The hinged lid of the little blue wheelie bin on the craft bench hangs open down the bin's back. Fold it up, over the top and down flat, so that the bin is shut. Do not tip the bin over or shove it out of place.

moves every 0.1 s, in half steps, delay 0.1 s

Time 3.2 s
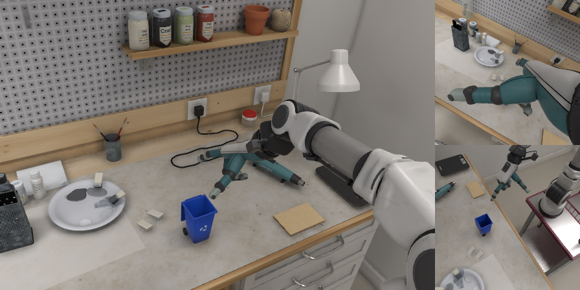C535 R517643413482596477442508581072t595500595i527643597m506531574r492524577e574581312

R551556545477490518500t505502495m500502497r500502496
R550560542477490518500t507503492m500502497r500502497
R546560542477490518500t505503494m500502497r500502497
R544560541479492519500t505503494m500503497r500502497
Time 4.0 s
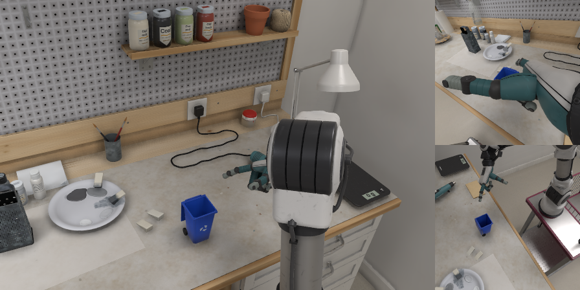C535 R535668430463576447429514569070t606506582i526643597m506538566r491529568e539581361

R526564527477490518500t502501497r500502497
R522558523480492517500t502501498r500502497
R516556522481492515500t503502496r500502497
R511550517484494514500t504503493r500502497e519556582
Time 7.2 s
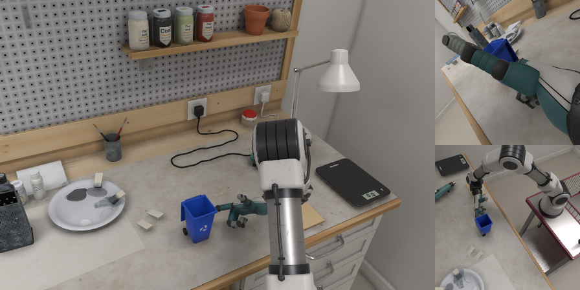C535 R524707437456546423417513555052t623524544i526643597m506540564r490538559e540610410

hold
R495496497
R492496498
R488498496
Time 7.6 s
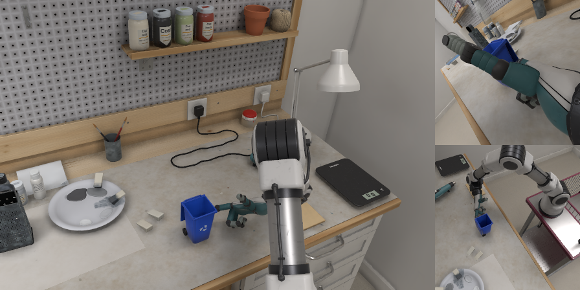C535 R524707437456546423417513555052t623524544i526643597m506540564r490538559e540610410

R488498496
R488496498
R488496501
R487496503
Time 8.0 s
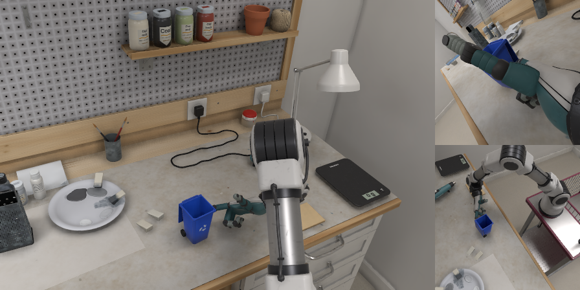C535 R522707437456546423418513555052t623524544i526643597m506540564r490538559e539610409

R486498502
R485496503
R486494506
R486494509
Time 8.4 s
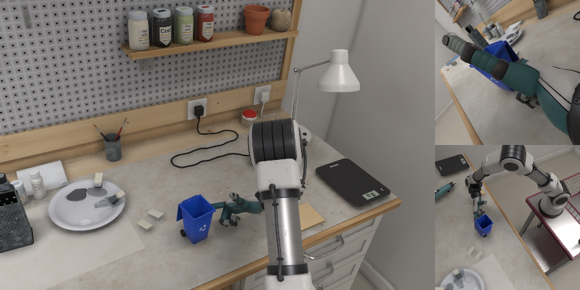C535 R519707438456546423417513555052t623524544i526643597m506540564r490538559e538610409

R488494510e489506503
R487492511
R486490513
R487488516
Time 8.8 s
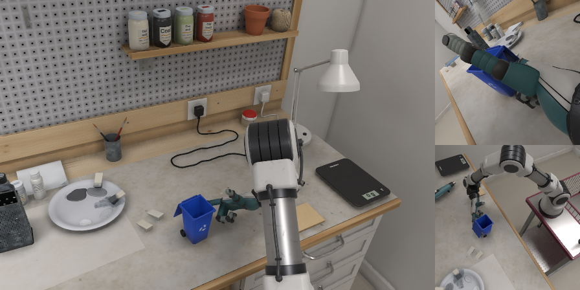C535 R516706441456546423417513555052t623524544i526643597m506540564r490538559e536611410

R487486516
R488482514
R488480514
R489480512
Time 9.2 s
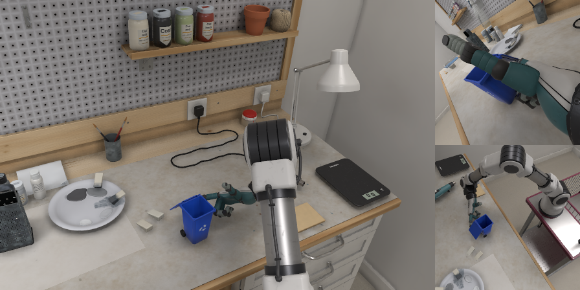C535 R514704445456546423417514555052t623524544i526643597m506540564r490538559e536611410

R491484509
R495488504
hold
hold
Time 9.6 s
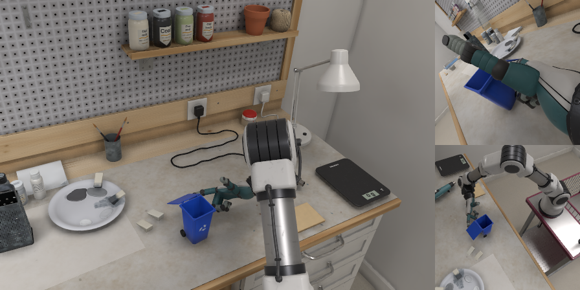C535 R513701447456546423417514555052t623524544i526643597m506540564r490538559e535610409

hold
R498496499500500504500
R498494504499498506500
R497494505498498508500
R495492506499498511500
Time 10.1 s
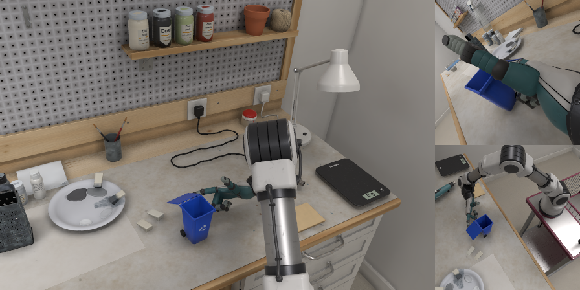C535 R513701447455545422417512554052t623524544i526643597m506540564r490538559e536611410

R495492506498496512500
R495492506498496512500
R495492504497496514500
R495488504497496514500
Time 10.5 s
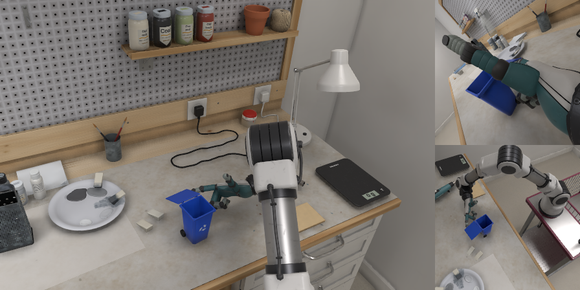C535 R512700449454540421415506552052t623524544i526643597m506540564r490538559e537614413

R495488504496496512500
R495488504497496510500
R498488504497496510500e521510511
R499486502499496511500e528506508
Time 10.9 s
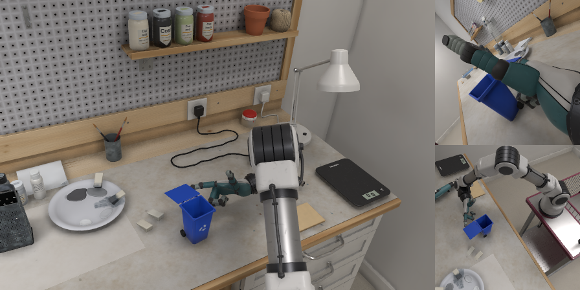C535 R511698451453534418413499550052t623524544i526643597m506540564r490538559e539617415

R499484502499496511500e528506508
R498486499497496510500e521506507
R500486500498496508500e521506507
R500486500498496508500e522506505
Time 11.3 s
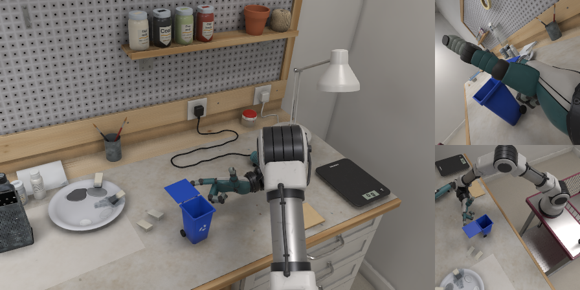C535 R511696451453530417412494547052t623524544i526643597m506540564r490538559e544618417

R501484498e521502502
R499484497498496504500e518500500
R499484497e518500500
R499490497499498502500e517502502
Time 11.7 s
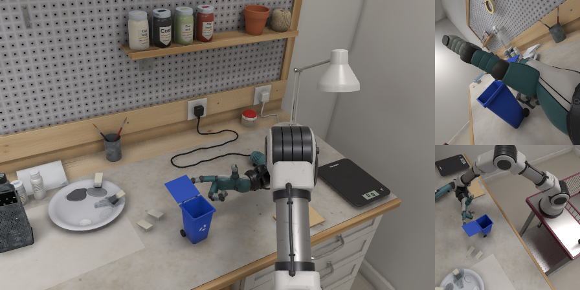C535 R511693452455527415411491545052t623524544i526643597m506540564r490538559e548618417

R502492496
hold
hold
hold
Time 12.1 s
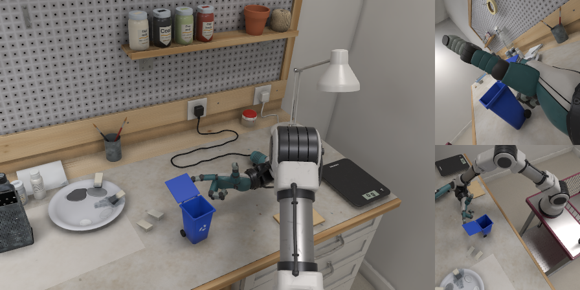C535 R511692451455526415411490544052t623524544i526643597m506540564r490538559e550618417

R499494497499498502500
R502490496e515502501
R505486496501496503500e523498499
R508482493502496501500e522496496
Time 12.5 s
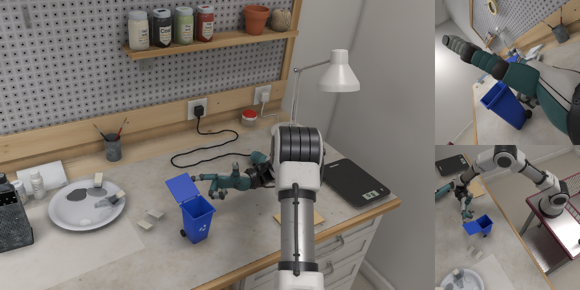C535 R511691451456525414410490543052t623524544i526643597m506540564r490538559e551618417

R506480492500494500500e518496496
R508478493500494500500e519494494
R508480493500494500500e518496496
R509484491501496498500e516496495
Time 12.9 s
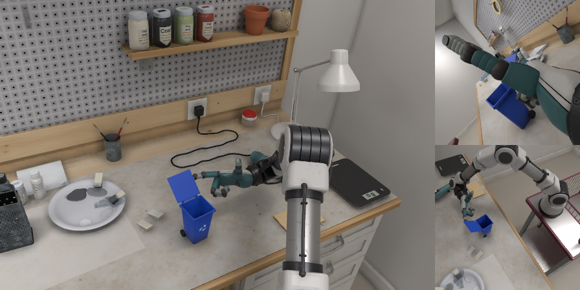C535 R513688450459525412409489539052t623524544i526643597m506540564r490538559e556617416

R510484489501496498500
R511484488500496500500
R512484486500494500500
R512486486e516496495
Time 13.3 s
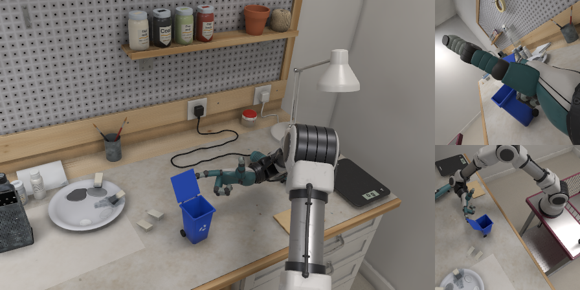C535 R516685449462526411407490537052t623524544i526643597m506540564r490538559e558615414

R511488488501496498500e523496494
R513490489501496498500e522498496
R511492488500494500500
R509494487
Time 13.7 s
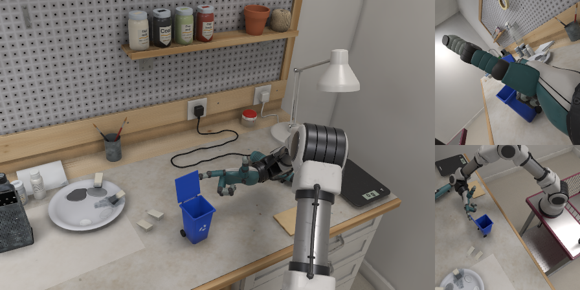C535 R518683446465526410406490533052t623524544i526643597m506540564r490538559e562614412

R508494488501498498500
R509494487
R507496486501498498500
R506498488501498498500
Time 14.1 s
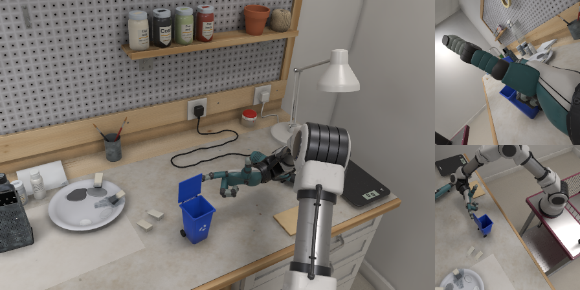C535 R520683444467527410406491532052t623524544i526643597m506540564r490538559e562613411

R506498488
R506498488503500499500
R506498489
R505498491501500498500
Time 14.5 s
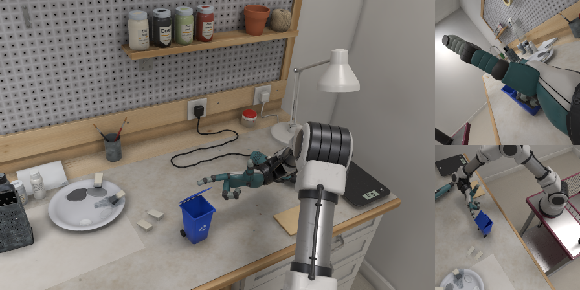C535 R522683442467528410405491531052t623524544i526643597m506540564r490538559e563612410

R504498493
hold
hold
hold
R501490498501502498500t489485529i496475522m499508538r500502535
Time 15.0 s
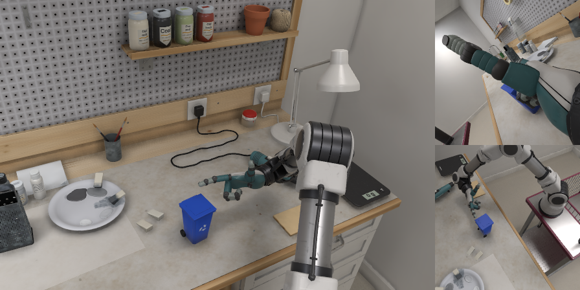C535 R523683442468528410405492531052t623524544i526643597m506540564r490538559e563611410

R504484497t468472554i495466526m499555562r498538562
R507476495504504497500t440468565m496568554r497572556
R508472493505506496500t415478550i498483509m498556522r497565527
R512466490505506496500t427490526i499492503m503523500r500535502
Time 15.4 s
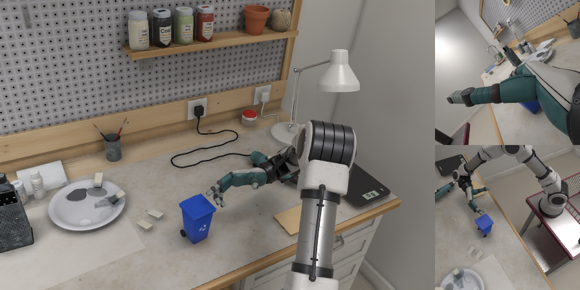C535 R523680442466530411406493533095t579493607i522611622m502594626r487587624e563609408

R514464489503506495500m501506499r500510498
R517460489505508494500
R518458487505508494500t492500500r500502499
R518456482505508494500
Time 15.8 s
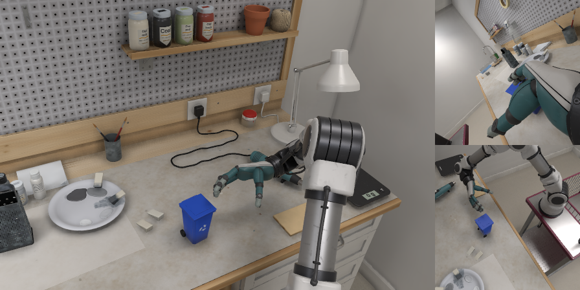C535 R527674440463534414408496538096t520487623i521605624m504606625r487606622e564603401

R518454478505508494500
R521452477505508494500
R524456476505508494500
R522458475505508494500
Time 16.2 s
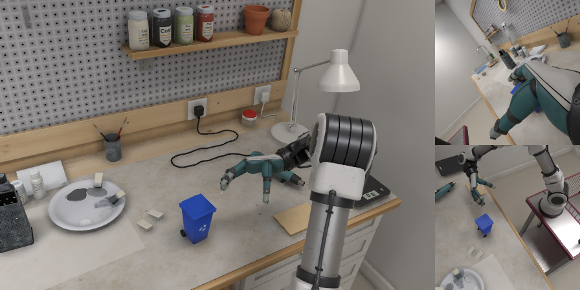C535 R531665436459539417410498543096t516488623i521605624m504606625r487607621e564596392

R520460474505508494500
R521460473503508495500
R521464473503508495500
R517468475505506496500
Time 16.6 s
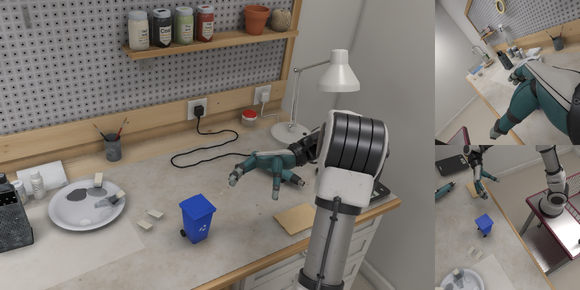C535 R535658432456543421413500549096t516488623i521605624m504606625r487607621e563590382

R516470477505504496500
R513476480502504496500
R511482483
R506488489
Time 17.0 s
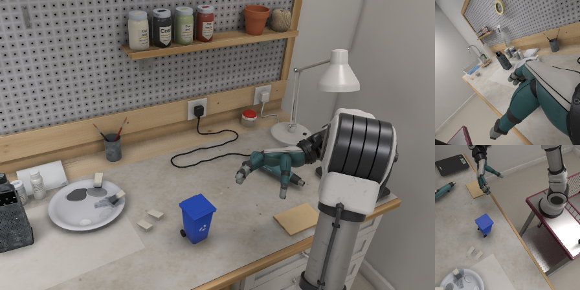C535 R538653428455546424415502552096t516488623i521605624m504606625r487607621e563586375

hold
hold
hold
hold
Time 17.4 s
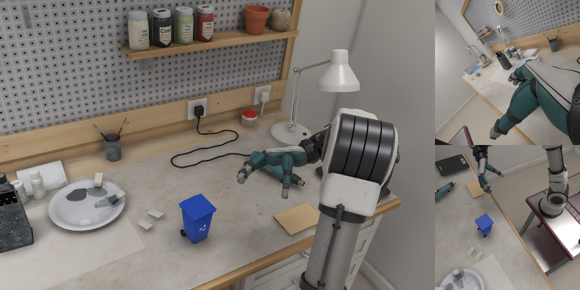C535 R539652427455546424415502552096t516488623i521605624m504606625r487607621e563585373

hold
hold
hold
hold
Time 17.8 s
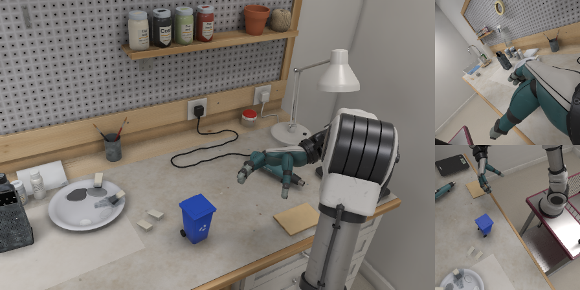C535 R539652427455546424415502552096t516488623i521605624m504606625r487607621e563585374

hold
hold
hold
hold
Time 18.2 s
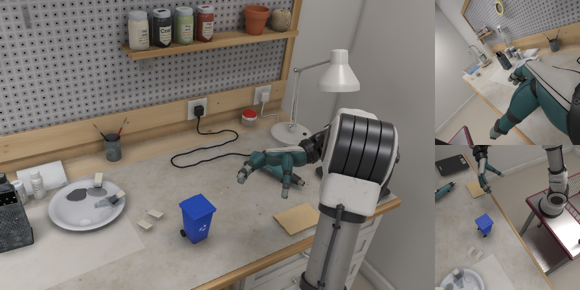C535 R539652427455546424415502552096t516488623i521605624m504606625r487607621e563585374

done
